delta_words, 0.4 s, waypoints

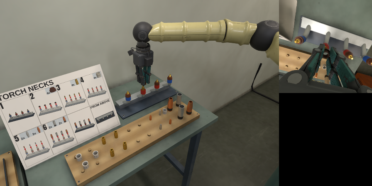R 10 499 814, 0 100 0, 81 0 58, 17. Camera 643, -1 58 81, 100 2 0

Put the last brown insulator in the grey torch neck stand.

R left 2 down 13 away 1 tipaway 0 close 7
